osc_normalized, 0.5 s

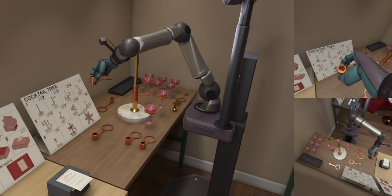R 514 416 367, 37 41 -83, 73 -68 -1, 24, tips 15 26 124, 23 64 125, 5 65 125, -10 43 56, -22 42 51. Base. Camera -151 1326 775, 37 -84 -41, -90 -42 6

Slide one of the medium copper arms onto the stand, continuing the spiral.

[-0.099, -0.432, 0.443, -0.032, 0.017, 0.213, 0.82, -0.007, -0.005, 0.000, 0.000, 0.000, 0.000, 0.000, -0.005, -0.006, 0.000, 0.000, 0.000, 0.000, 0.000, 0.000, 0.000, 0.000, 0.000]
